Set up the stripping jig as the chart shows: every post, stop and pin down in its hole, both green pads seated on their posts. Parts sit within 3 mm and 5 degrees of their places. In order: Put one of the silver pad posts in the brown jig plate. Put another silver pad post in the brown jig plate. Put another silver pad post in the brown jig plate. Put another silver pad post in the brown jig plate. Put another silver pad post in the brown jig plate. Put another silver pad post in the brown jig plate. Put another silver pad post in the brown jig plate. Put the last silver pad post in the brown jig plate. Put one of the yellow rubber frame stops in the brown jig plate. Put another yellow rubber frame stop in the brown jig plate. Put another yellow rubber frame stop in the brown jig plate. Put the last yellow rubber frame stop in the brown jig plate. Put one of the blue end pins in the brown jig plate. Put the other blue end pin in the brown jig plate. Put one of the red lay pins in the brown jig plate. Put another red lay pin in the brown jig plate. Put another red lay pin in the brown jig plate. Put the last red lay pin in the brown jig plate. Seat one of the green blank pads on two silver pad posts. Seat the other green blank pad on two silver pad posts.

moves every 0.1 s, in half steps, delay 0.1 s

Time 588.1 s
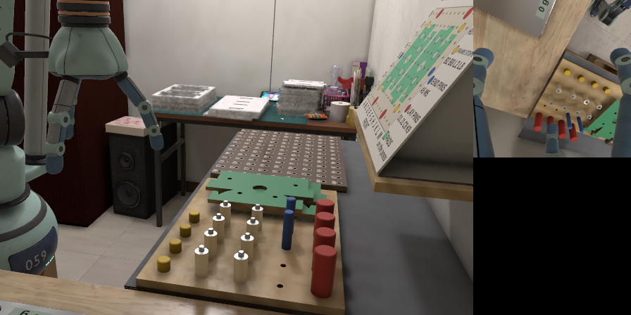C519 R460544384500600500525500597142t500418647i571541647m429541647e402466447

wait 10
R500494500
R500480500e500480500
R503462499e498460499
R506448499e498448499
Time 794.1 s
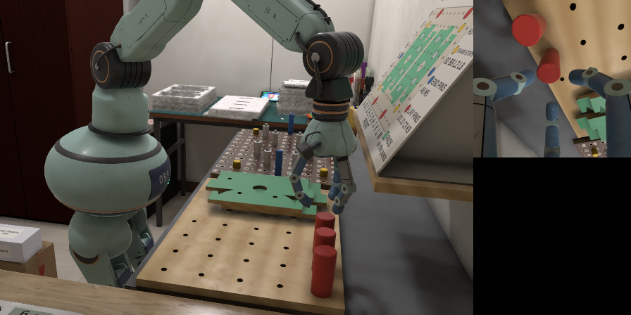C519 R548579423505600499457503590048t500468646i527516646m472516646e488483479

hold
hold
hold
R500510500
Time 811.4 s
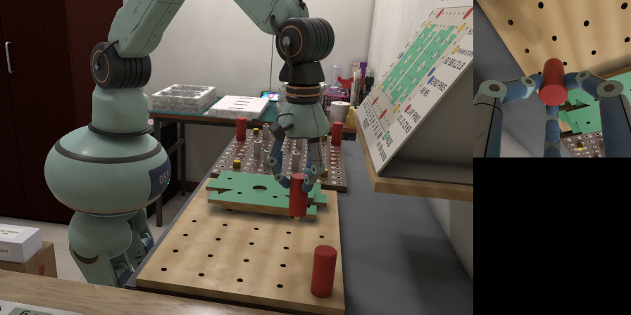C519 R536574435505600499457503590026t500480645i520512646m483510646e480470487

R469496604501500503500
R471496605
R469498607503500502500
R468502606503500502500
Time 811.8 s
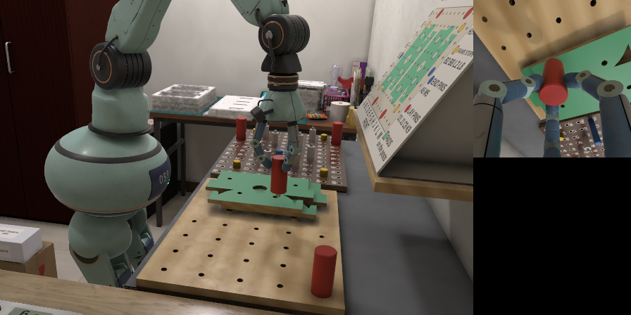C519 R529573458504600498457503590026t500480645i520512646m483510646e473459501

R469504604
R469502604
R469500604502500504500
R468498606
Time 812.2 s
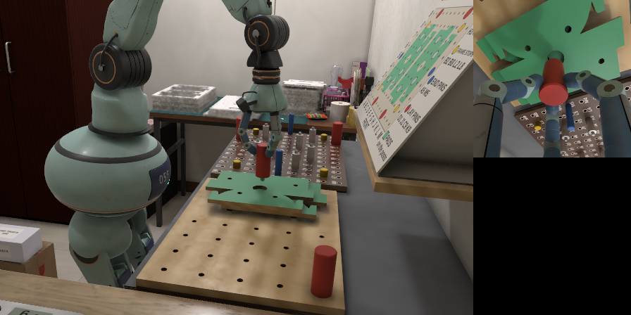C519 R522574482503600499457502590026t500480645i520512646m483510646e466452513

R471500605
R469500604
R468502606
R469500604503500502500
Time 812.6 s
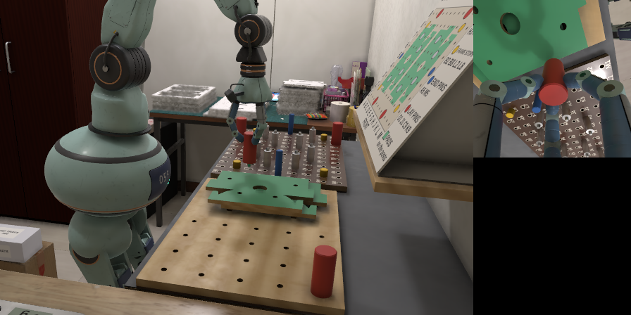C519 R515574505502600499457502590026t500480645i520512646m483510646e459448522

R469500604
R471502605
R472502604501500503500
R474506603
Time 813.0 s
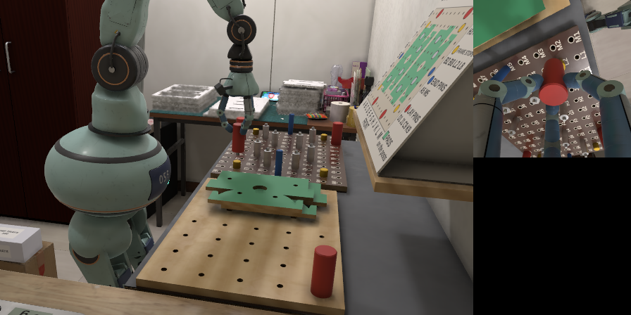C519 R508575528501600499457502590026t500480645i520512646m483510646e452446529

R476510594
R480516580
R484522564
R489528545503500502500
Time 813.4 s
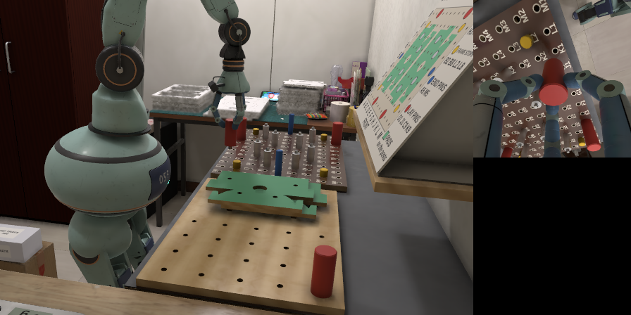C519 R503577547500600498457502590026t500480645i520512646m483510646e451446533

R493530529
R498526513
R499518504
R502508501
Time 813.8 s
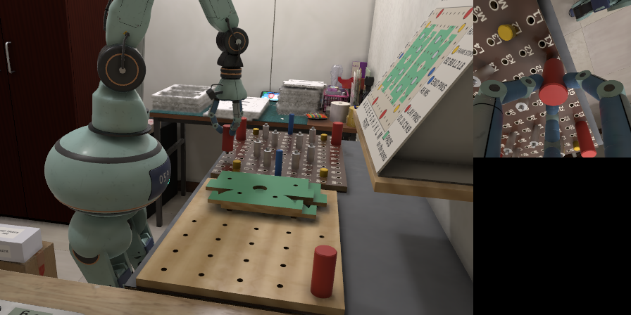C519 R502583552500600499457500590026t500480645i520512646m483510646e457447536

R500502500
hold
R500500500
R500500500501500498500
R501502498502500497500
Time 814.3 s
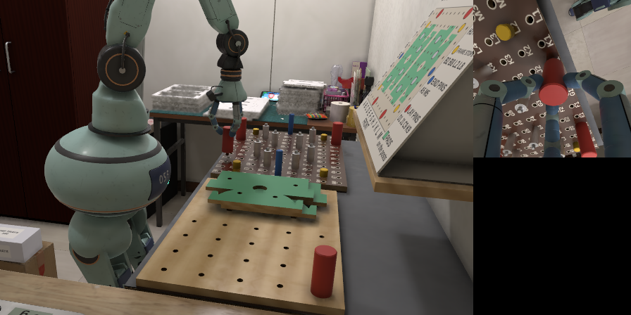C519 R502584552500600500457500590026t500480645i520512646m483510646e459448537

R502504497503500495500
R502506497
R503506499
R502510501
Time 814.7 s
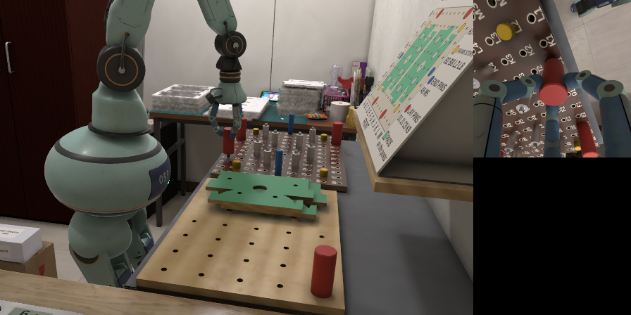C519 R502585552502600501457500590026t500480645i520512646m483510646e459448536

R502514501
R500516500
R500514500
R500508500t500527484i465480473
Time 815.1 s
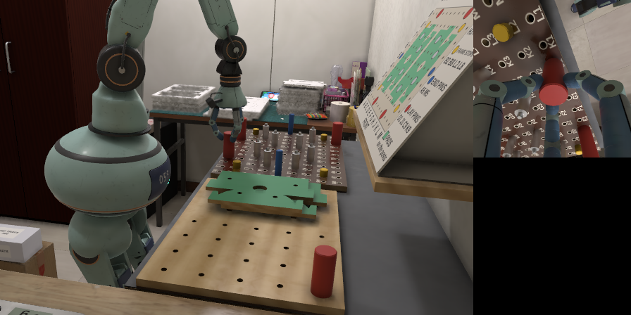C519 R502588552502600501457500590026t500480645i520512646m483510646e462449537

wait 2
Rt500514494i480488490m519489490
Rt500500501i500499500m501500500
Rt500498500i502501500m498501500
R500504500t500496500i503502500m497502500
Rt500492500i506504500m492505500
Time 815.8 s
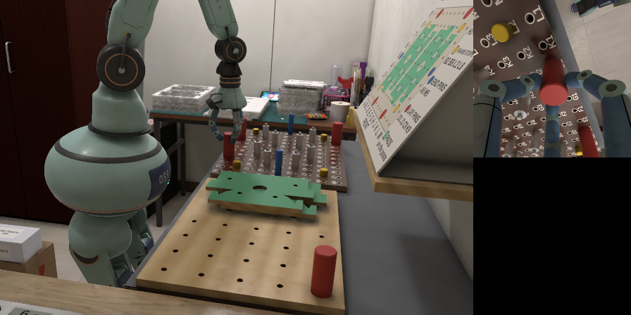C519 R502589552502600501457500590031t500477646i522513646m481512646e463449537

Rt500490500i507504500m490505500
Rt500494500i504502500m493503500
Rm497501500
hold
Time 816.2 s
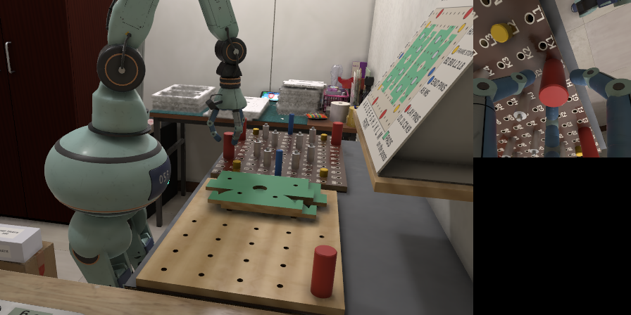C519 R502589552502600501457500590048t500468646i528516646m472516646e463449538

hold
R500490500
R500476500
R503462488
R510454463
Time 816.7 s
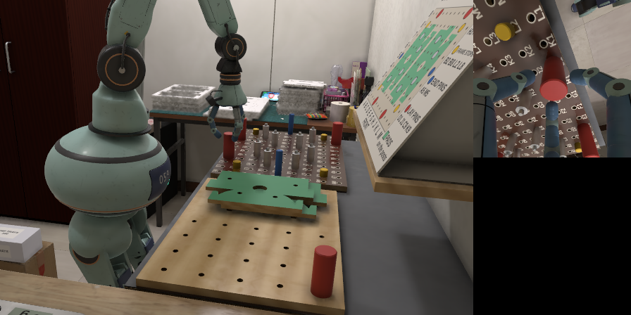C519 R502586552502600501457500590048t500468646i528516646m472516646e460448537

R517458435498500499500
R523472412
R526486397
R527494391498502499500
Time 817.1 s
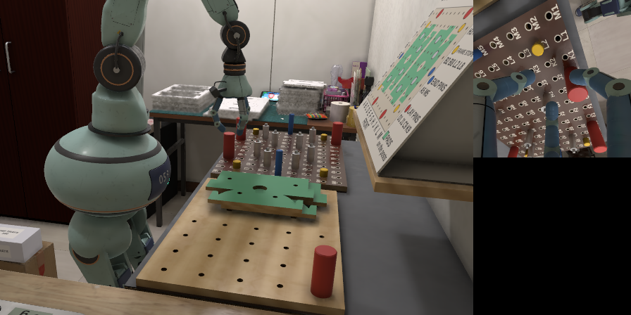C519 R506578536503600502457500590048t500468646i528516646m472516646e452446531

R526498392
R524500396
R527502395
R530502397497502498500
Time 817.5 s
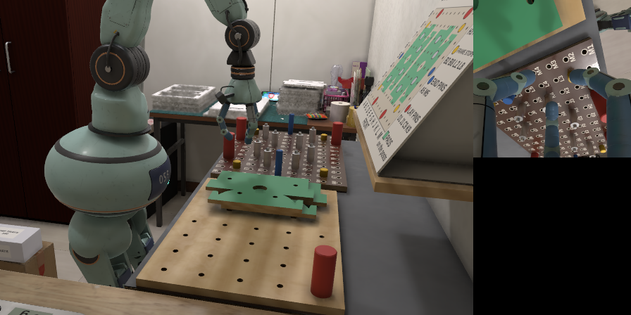C519 R512577513504600502458500591048t500468646i528516646m472516646e456447526

R529502395
R527502395
R525502394
R525502394497502498500
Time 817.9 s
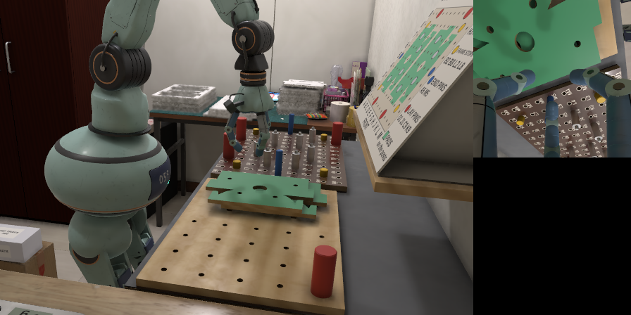C519 R518577490504600502458500591048t500468646i528516646m472516646e462450518

R528502394
R529504392
R529504395
R528502396497502498500
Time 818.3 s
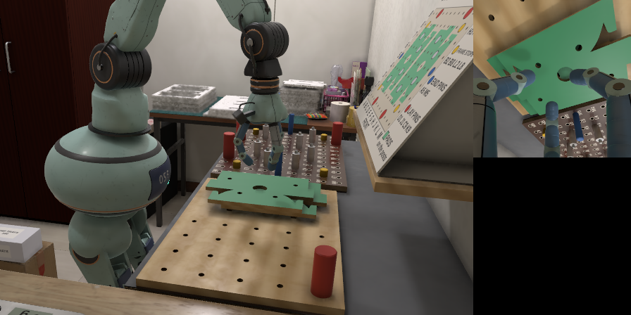C519 R524577467505600501459501591048t500468646i528516646m472516646e469455507

R527502395
R527506395
R528506394498502499500
R527504395497502498500
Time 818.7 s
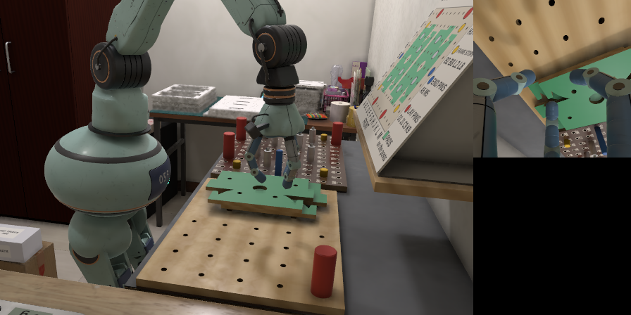C519 R530578444506600500460502592048t500468646i528516646m472516646e475463494

R527500398
R527498398
R527500398498502499500
R526502400
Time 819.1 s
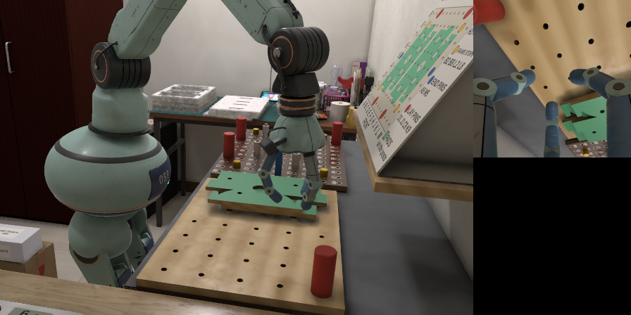C519 R535578421507600500461503592048t500468646i528516646m472516646e480474481

R524502403
R523504407
R519508421
R515512438
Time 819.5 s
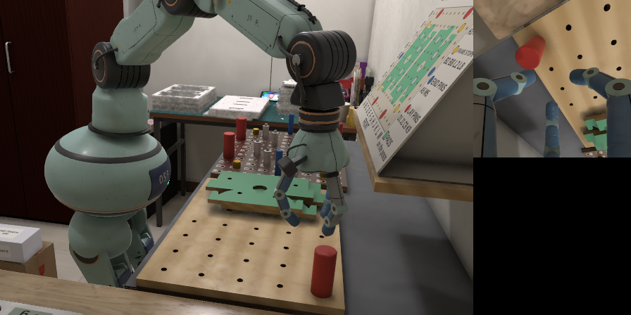C519 R540578400507600500461503592048t500468646i528516646m472516646e484492468

R512514457
R508514477
R504510491
R502504497
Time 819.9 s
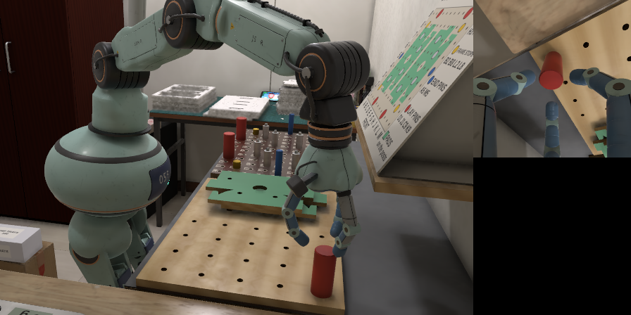C519 R542581392507600499461503592048t500468646i528516646m472516646e486507461

R501500498498500499500
R500500500
hold
hold
